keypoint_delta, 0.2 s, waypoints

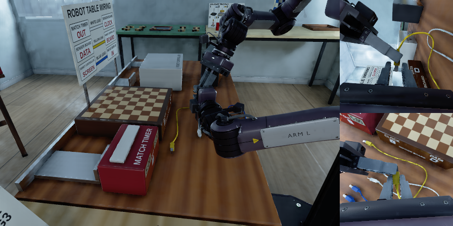R 111 307 697, -46 86 -21, -41 1 91, 14. L 90 311 678, -16 0 99, 0 100 0, 23. Base. Camera 1216, 0 50 87, 100 1 0

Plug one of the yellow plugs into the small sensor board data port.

R500500500494501513506500488 L500500501500505499500496499 B500500500
